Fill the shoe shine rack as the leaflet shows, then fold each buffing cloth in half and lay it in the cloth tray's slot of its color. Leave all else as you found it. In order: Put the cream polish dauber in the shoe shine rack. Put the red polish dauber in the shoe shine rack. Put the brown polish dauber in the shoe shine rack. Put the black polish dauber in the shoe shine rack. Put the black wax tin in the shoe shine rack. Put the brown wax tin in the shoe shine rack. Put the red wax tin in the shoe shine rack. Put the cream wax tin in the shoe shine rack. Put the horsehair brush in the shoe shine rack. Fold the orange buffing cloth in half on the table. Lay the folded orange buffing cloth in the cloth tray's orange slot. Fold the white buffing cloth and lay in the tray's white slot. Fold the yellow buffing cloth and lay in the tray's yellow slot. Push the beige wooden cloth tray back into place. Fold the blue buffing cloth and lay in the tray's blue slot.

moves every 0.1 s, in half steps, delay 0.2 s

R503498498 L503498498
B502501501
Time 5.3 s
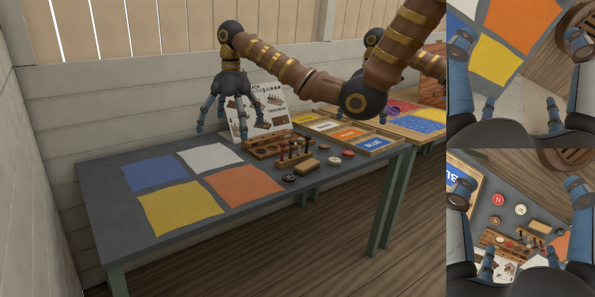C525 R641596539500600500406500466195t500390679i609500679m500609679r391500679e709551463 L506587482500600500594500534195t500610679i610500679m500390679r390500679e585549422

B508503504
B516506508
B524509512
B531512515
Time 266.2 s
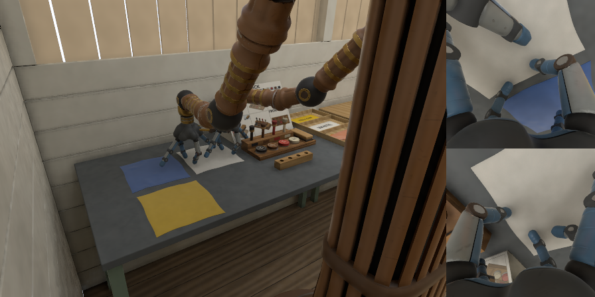C525 R503656581500600500427500569056t500462679i646500658m500538679r354500657e580567512 L458656556500600500565500424056t500538679i645500659m500462679r354500657e501570462

R502500499 L503500498
R502502499 L502502499
R502502499 L502502499
R503504498 L502502499
L501504497
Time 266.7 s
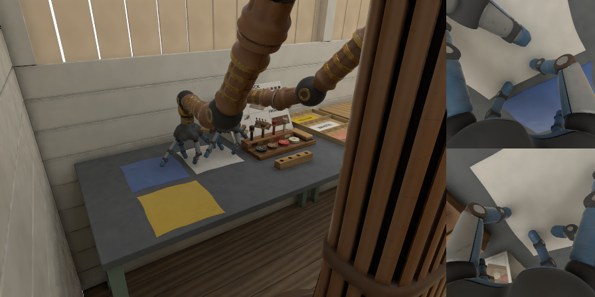C525 R503657581500600500427500569056t500462679i646500658m500537679r354500657e580567512 L458656557500600500565500424055t500538679i645500659m500463679r354500657e501570462

R503502496m499500500
Rm499500500 L503504496
R502502499t500501500m499500500 Lm499499500
hold
hold
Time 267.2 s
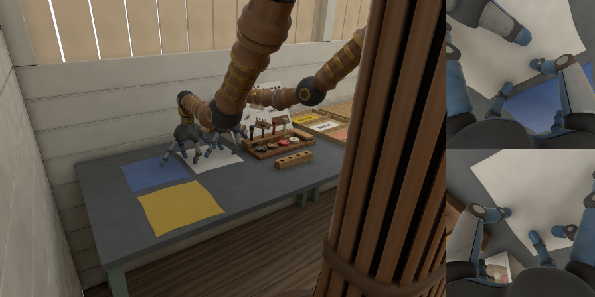C525 R503657581500600500427500569056t500462679i646500658m500538679r354500657e580567512 L458657556500600500565500424055t500538679i645500659m500462679r354500657e501570462

R504502495t500504499m499498500 L503504496t500498500m500502500
R506502494t500506500m500495500 L503504494t500496500m500504500
R508504493 L507504492
R510504492t500505500m500494500 L507506492t500495500m500505500
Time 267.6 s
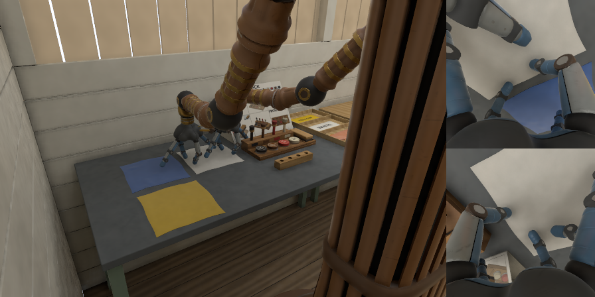C525 R503657581500600500427500569055t500464679i646500658m500538679r354500657e580567511 L458657556500600500565500424055t500537679i645500659m500462679r354500657e501570462

R510504490t500506500m500499500 L507506492t500495500m500501500
R510504490t500505500m500499499 L509506491t500498500
R510504492t500505500 L509506491t500497498i500500499m500507497r502500501
R510504492t500506500 L509506491t500494497i497500503m500514495r505500504
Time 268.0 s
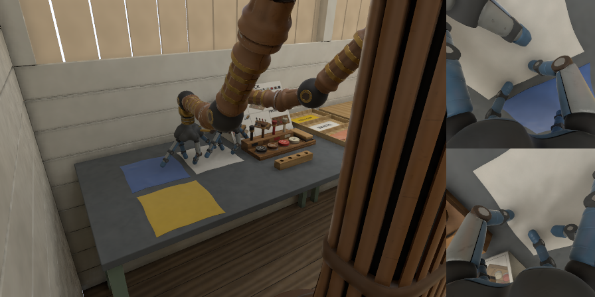C525 R504656580499600501427499569047t500471679i646500658m500538680r354500657e582569510 L459656556500600501565501424051t500532679i645500659m500462680r354500657e502572460

R511504491t500506500 L508506489t500492497i493500506m500518494r508500506
R510504490t500506499m500498499 L507502492t500494498i492500506m500513496r508500506
R510504492t500506499 L505500493t500496499i491500507r508500506
R508502493t500505500 L506500494t500497499i493500505m500504499r508500506
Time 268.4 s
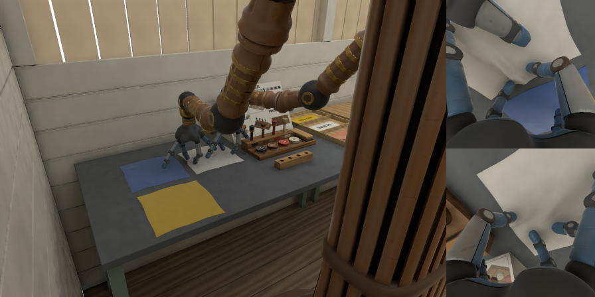C525 R505656579499600500427499569041t500479679i646500658m500539679r354500657e583570509 L460657554500600500565500424028t500525676i638500664m500477674r361500663e503573459

R508502493t500504500m500498499 Lt500497500i493500505r508500505
Rt500505500 Lt500498500i496500503m500502500r508500505
Rt500505500m499499500 Lt500498500i496500502m500502500r508500505
Rt500505500 Lt500498500i499500501m500503500r508500505
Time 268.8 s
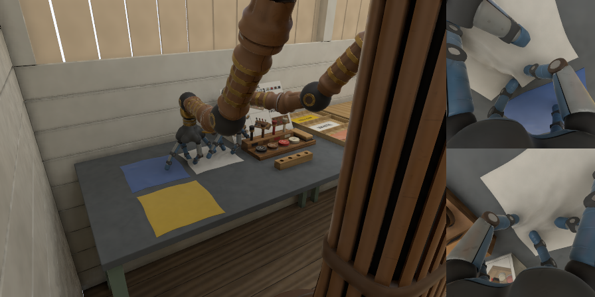C525 R506657578499600500427499569036t500484679i646500658m501540679r354500657e584571508 L461657553500600500565500424022t500522675i630500670m500480673r370500669e503573458

Rt500501500m500499500 Lt500498500i499500500r509500504
Rt500505497i498500501m500493498r502500502 Lt500498499i497500502m500503499r508500504
Rt500508495i495500505m500488496r507500506 Lt500497499i497500502r506500503
Rt500510495i492500506m500486495r508500506 Li496500502
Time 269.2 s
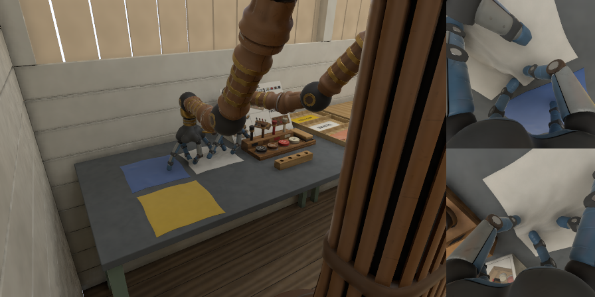C525 R507657578500600500427500569032t500487679i646500658m500539679r354500657e583571508 L461657553500600500565500424017t500519675i628500672m500483674r380500675e503573458

Ri492500506r508500506 Li499500500
Ri492500506m500494498r508500506 Lm500501500
Rt500502499i492500505m500496499r508500505 Li497500501
Ri492500505r508500505 Li495500502m500501500
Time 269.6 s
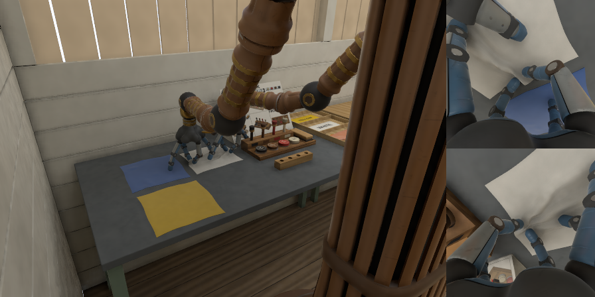C525 R506657578500600500427500569008t500497674i636500665m500525674r364500665e583571508 L461657553500600500565500424013t500517674i624500673m500484673r384500677e503573458

Rt500502500i492500505r508500505 Lt500499500i495500503m500501500
Ri492500505r508500505 Lt500504505i524500483m500494506r470500481
Rt500502500i492500505m500498500r508500505 Lt500504505i526500482
Ri491500504r509500504 Lt500502504m500497504
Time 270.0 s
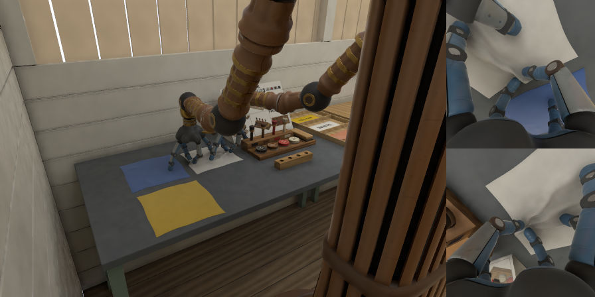C525 R506657578500600500427500569004t500499674i626500671m500523674r374500672e583571508 L461657553500600500565500424013t500516675i625500673m500484675r377500674e503573458

Ri492500504r508500504 Lt500499502m500501502
Rt500502499i494500503m500497499 L503502496t500498502
Lt500497501m500503501
Rt500502500 Lt500496501m500504501
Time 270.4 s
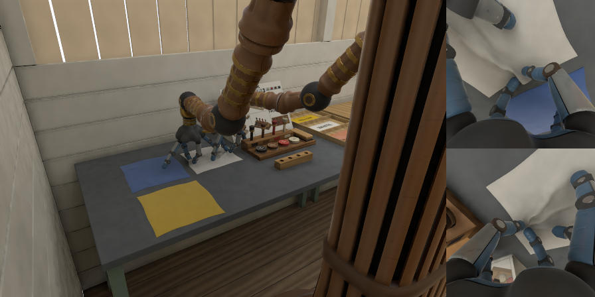C525 R506657578500600500427500569003t500500674i618500676m500522674r383500676e583571508 L461657553500600500565500424013t500516678i646500658m500483678r355500658e503573458

Lt500501500m500505500
Lt500497498m500504498
Rt500502499m500497499 Lt500493496i496500504m500510494r502500502
Lt500489495i493500506m500513492r507500506
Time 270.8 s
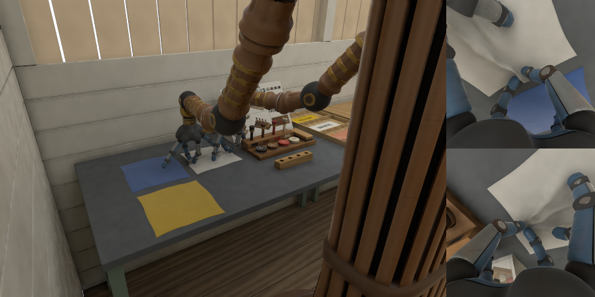C525 R506657578500600500427500569001t500501674i615500677m500521674r384500677e583571508 L461656554500600501565501424010t500514679i646500657m500485680r354500658e503573458

L504502495i493500506m500513493r508500507
Rt500502499 L503498496i492500506m500510495r508500507
L503496496i492500506r508500506
Li492500506r508500506
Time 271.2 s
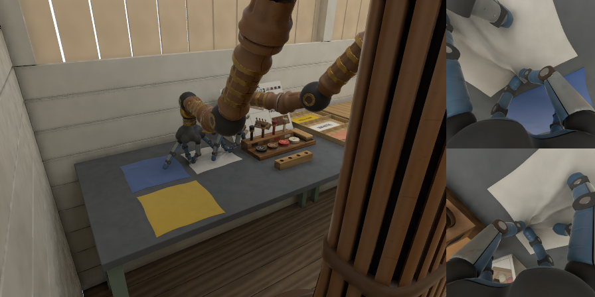C525 R506657578500600500427500569000t500501674i615500677m500521674r384500677e583571508 L461657553500600500565500424000t500509677i639500664m500489676r362500664e504573458

Rm500496499 Li492500505r507500505
Li492500505r505500504
Li492500505r502500501
Rt500503499 Li492500505
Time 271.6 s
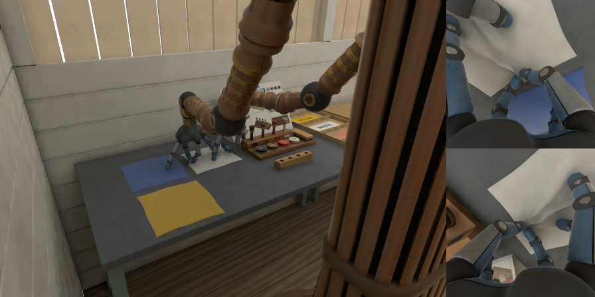C525 R506657578500600500427500569000t500501675i615500677m500521675r384500677e583571508 L461657553500600500565500424000t500509677i629500670m500490677r369500670e504574458

Rm500496498 Li494500503r499500499
Li497500501
Rt500504498m500495498 Li498500501
Li497500501
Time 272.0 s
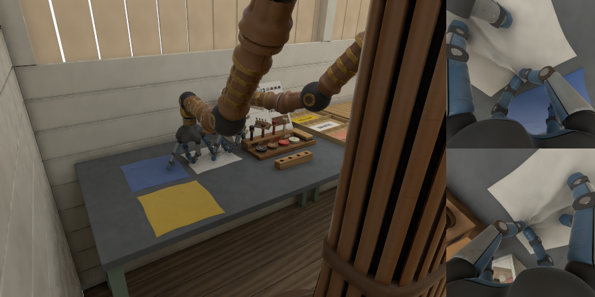C525 R506657578500600500427500569000t500502675i615500677m500521675r384500677e583571508 L461657553500600500565500424000t500509677i620500675m500490677r376500674e504574458

hold
Li497500501
Li498500501
hold
R502498499 L502496499
R502496499 L502492499i499500500
R502492499 L501488497
R502486499m500494497 L501486497
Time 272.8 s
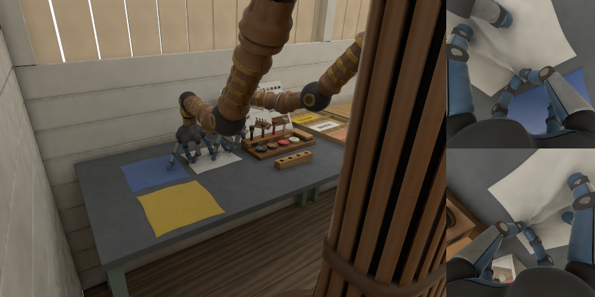C525 R506657578500600500427500569000t500502675i615500677m500522675r384500677e583571508 L461656553500600500565500424000t500509677i616500677m500490677r376500674e504574458

R502480499t500504498 L501482497
R502478499 L502478499
R500478500 L502476499
R500480500t500504498 L502478499
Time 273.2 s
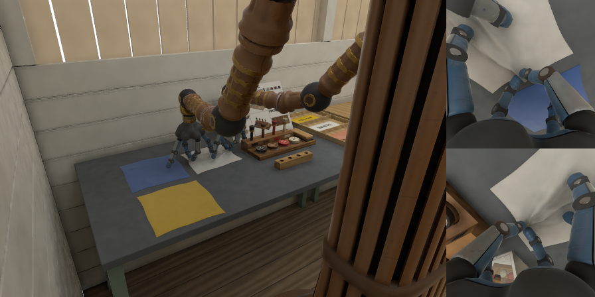C525 R506653578500600500427500569000t500502676i615500677m500522676r384500677e584571508 L461653553500600500565500424000t500509677i615500677m500490677r376500674e504574457

R500478500 L500478500
R502478499 L500478500
R503480498t500504498 L502480499
R502484499 L502482499
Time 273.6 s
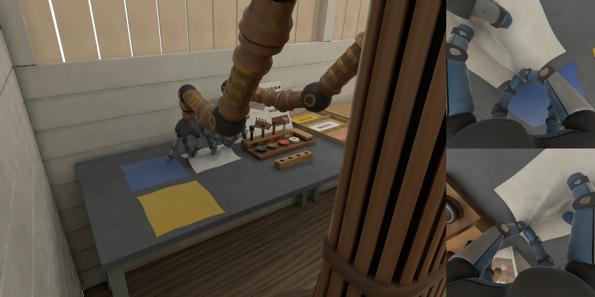C525 R506648578500600500427500569000t500502676i615500677m500522676r384500677e584571508 L461648553500600500565500424000t500509677i615500677m500490677r376500674e504574457

R501486497 L503486498
R501490497
R502494499t500504498 L502496499
hold
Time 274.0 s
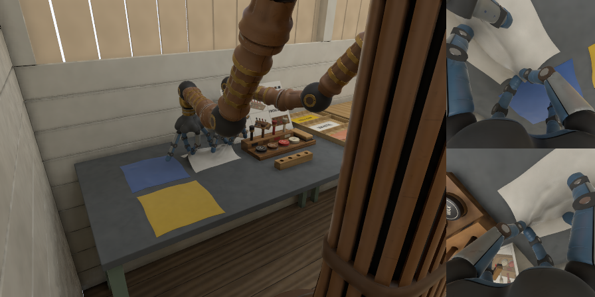C525 R506646578500600500427500569000t500502676i615500677m500522676r384500677e584571508 L461646553500600500565500424000t500509677i615500677m500490677r376500674e504574457

L501496497
Rm500493497
hold
Rt500505498 L502498499
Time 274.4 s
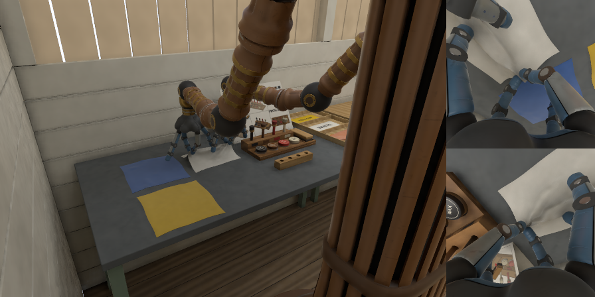C525 R506646578500600500427500569000t500503676i615500677m500522676r384500677e584571508 L461645553500600500565500424000t500509677i615500677m500490677r376500674e504574457

R503496496 L502496499
R501492497 L502490499
R502484499 L503482498
R502474499 L503474498
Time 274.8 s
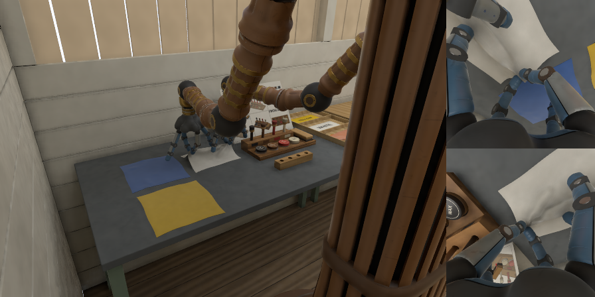C525 R506645578500600500427500569000t500503677i615500677m500521676r384500677e584571508 L461644553500600500565500424000t500509677i615500677m500490677r376500674e504574457

R503466498 L503468496
R502460499 L502460499
R500458500 L502458499
R499456498 L500456500
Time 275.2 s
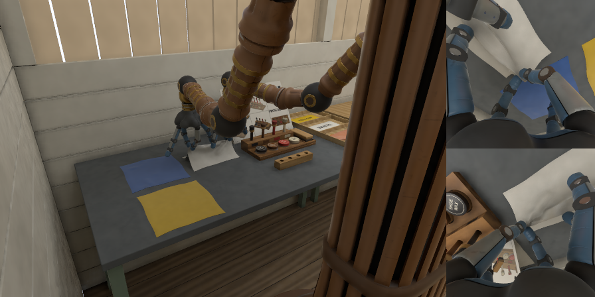C525 R506638578500600500427500569000t500503677i615500677m500521676r384500677e584572508 L461638553500600500565500424000t500509677i615500677m500490677r376500674e504574457

R501456497 L502456499
R502456499 L502454499
R502454499 L502456499
R503454498 L503456498
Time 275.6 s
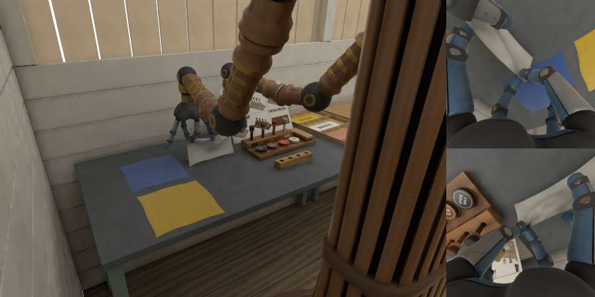C525 R506629578500600500427500569000t500503677i615500677m500521676r384500677e584571508 L461628553500600500565501424000t500509677i615500677m500490677r376500674e504573458

R503454498 L503456498
R504456500 L503458498
R503456501 L502458499
R502458499 L500456500
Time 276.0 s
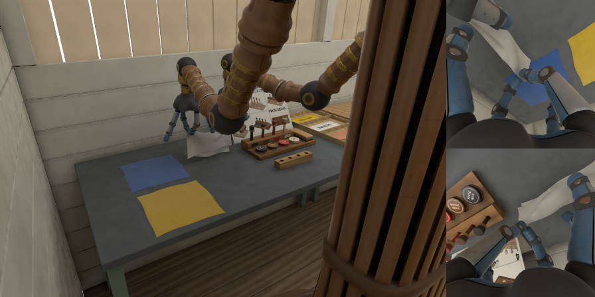C525 R506619578500600500427499569000t500503677i615500677m500521676r384500677e583570509 L461619553500600501565501424000t500509677i615500677m500490677r376500674e503572459

R501458497 L499456498
R501458497 L499456498
R501462497 L499460498
R501474497 L502472499
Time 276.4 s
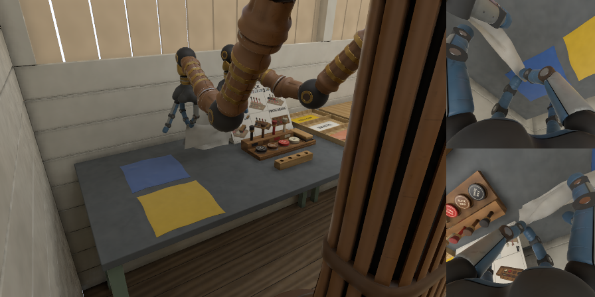C525 R506610578500600500427500569000t500503677i615500677m500521676r384500677e581568511 L461610553500600500565500424000t500509677i615500677m500490677r376500674e502571462

R503484498 L502484499
R502488499 L502488499
R502488499 L499484503e504490516
R502488499 L493474508504500503500e533486534
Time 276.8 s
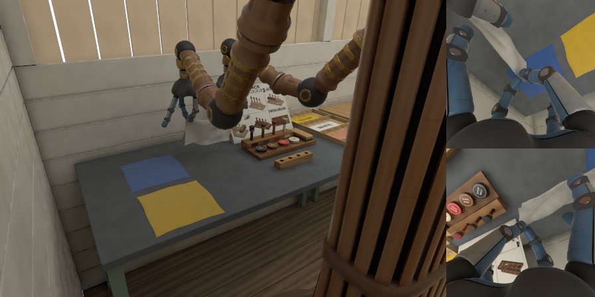C525 R506606578500600500427500569000t500503677i615500677m500521676r384500677e581567512 L461605553500600500565500424000t500509677i615500677m500490677r376500674e501569463

R503488498 L493474508e559482545
R503488498 L503488498500500500500e572480547
R500484500e501490518 L514502488496500500500e566482536
R497478502501500502500e520484544 L513498490496500500500e539486524
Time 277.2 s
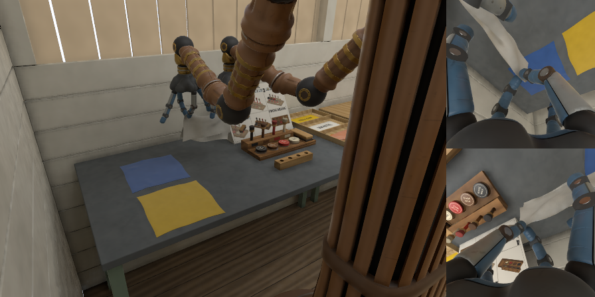C525 R506604578500600500427500569000t500503677i615500677m500521676r384500677e580567512 L459601555500600502565501424000t500509677i615500677m500490677r376500674e513567470

R500482500500500500500e540482563 L504486495e514486517
R505488497e538482556 L499482498e511484519
R505488497e525484541 L502482499e520482523
R502478499e521480541 L503478498e527476528
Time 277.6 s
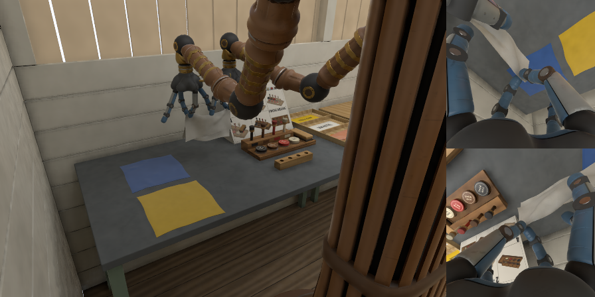C525 R506600578501600501427500569000t500503677i615500677m500521676r384500677e587565522 L461600553501600500565500424000t500509677i615500677m500490677r376500674e519565474

R503466498e528468558 L503468498e533468534
R505460497e531462563 L502460499e533462539
R503464498e522464552 L501464497e528464535
R501472497e512470537 L501472497e520472528
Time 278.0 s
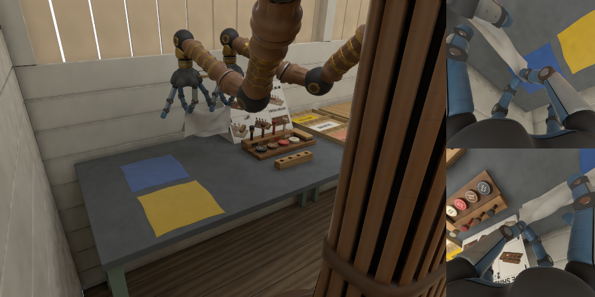C525 R506594578500600501427500569000t500503677i615500677m500521676r384500677e593560532 L461594554501600501565500424000t500509677i615500677m500490677r376500674e526559480

R499480498t500505497e503478526 L501480497e513478523
R499486498e499484514 L501488497e509482516
hold
L501496497
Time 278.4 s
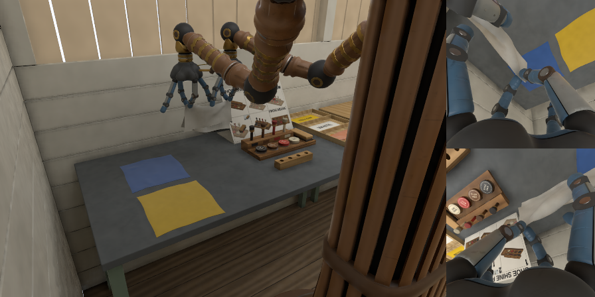C525 R506590578500600500427500569000t500503677i615500677m500521676r384500677e595556538 L461589554500600500565500424000t500509677i615500677m500490677r376500674e531555484

hold
hold
hold
hold
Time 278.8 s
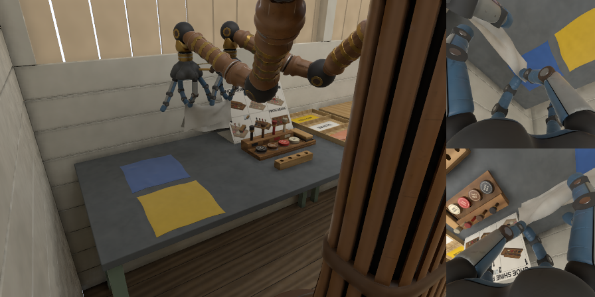C525 R506590578500600500427500569000t500503677i615500677m500521676r384500677e595555538 L461589554500600500565500424000t500509677i615500677m500490677r376500674e531555484

R498498497 L500500496
hold
L498498497
hold
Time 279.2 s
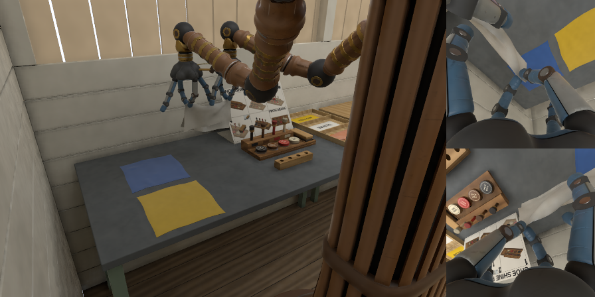C525 R506590578500600500427500569000t500503677i615500677m500521676r384500677e595555538 L461589553500600500565500424000t500509677i615500677m500490677r376500674e531555484

L501498497
hold
hold
hold
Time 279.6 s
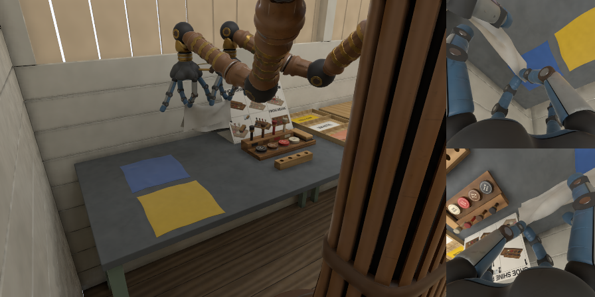C525 R506590578500600500427500569000t500503677i615500677m500521676r384500677e595555538 L461589553500600500565500424000t500509677i615500677m500490677r376500674e531555484

hold
hold
hold
hold
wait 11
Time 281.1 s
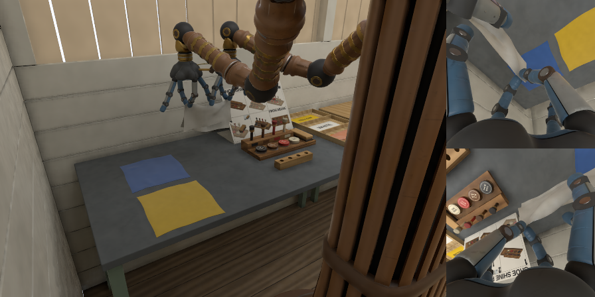C525 R506590578500600500427500569000t500503677i615500677m500521676r384500677e595555538 L461589553500600500565500424000t500509677i615500677m500490677r376500674e531555484

hold
hold
R501488497e496486505 L501490497e496488505
R501474497e496470505 L501474497e496472505
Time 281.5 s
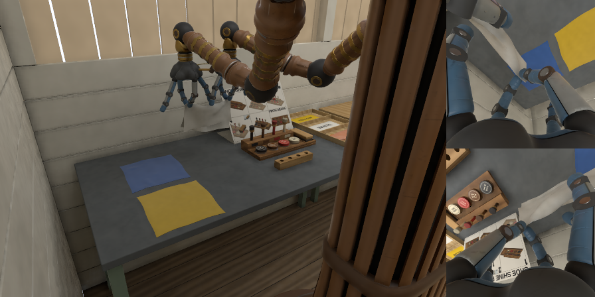C525 R506590578500600500427500569000t500503677i615500677m500521676r384500677e595555538 L461589553500600500565500424000t500509677i615500677m500490677r376500674e531555484

R501464497e497460502 L501462497e495460503
R503464496e497460502 L501464497e495460503
R501476497e497472502 L500478496e495472503
hold
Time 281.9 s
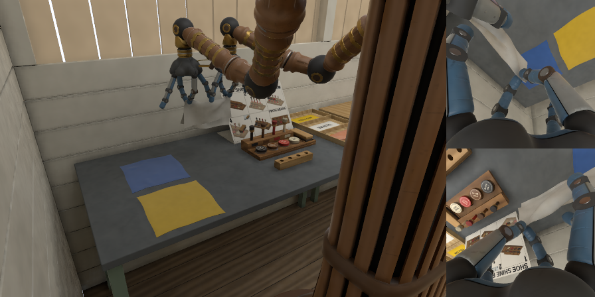C525 R506584578500600500427500569000t500503677i615500677m500521676r384500677e595549538 L461583554500600500565500424000t500509677i615500677m500490677r376500674e531549484

hold
R501498497
hold
hold
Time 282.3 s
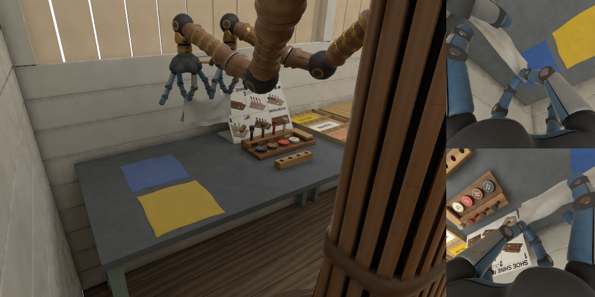C525 R506582578500600500427500569000t500503677i615500677m500521676r384500677e595548538 L461582553500600500565500424000t500509677i615500677m500490677r376500674e531548484

hold
B500499500
B500496500
L502498499 B500490500
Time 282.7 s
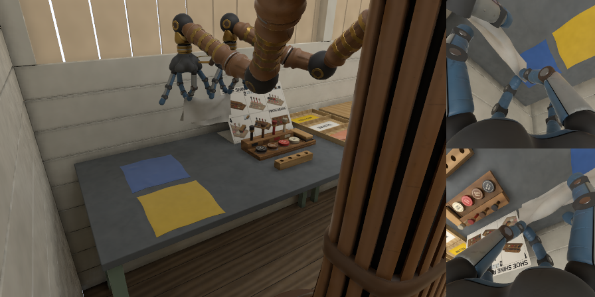C525 R506582578500600500427500569000t500503677i615500677m500521676r384500677e596548538 L461582553500600500565500424000t500509677i615500677m500490677r376500674e531548484

B500485500
B500480500
B499474500
B499469500
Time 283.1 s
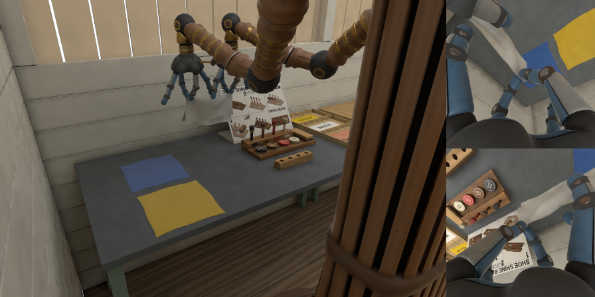C525 R510582580500600500427500569000t500503677i615500677m500521676r384500677e601548541 L464582556501600500565500424000t500509677i615500677m500490677r376500674e536548487

B499465500
B499461499
B499457500
B500453500
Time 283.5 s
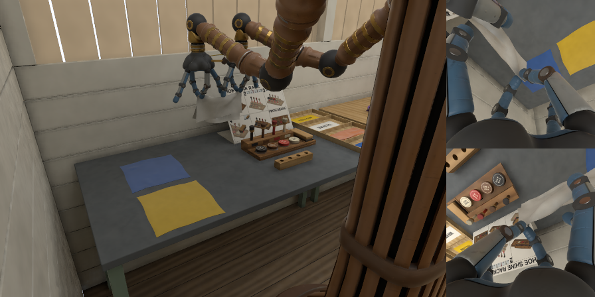C525 R524582589500600500427500569000t500503677i615500677m500521676r384500677e614548548 L479582564500600500565500424000t500509677i615500677m500490677r376500674e549548495

B500449500
B499446499
B499443499
B499440500
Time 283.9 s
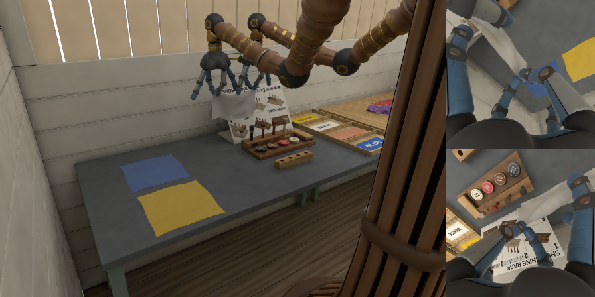C525 R541582598500600500427500569000t500503677i615500677m500521676r384500677e633548560 L496582574500600500565500424000t500509677i615500677m500490677r376500674e569548506

B499438500
B499436500
B499435500
B498434500
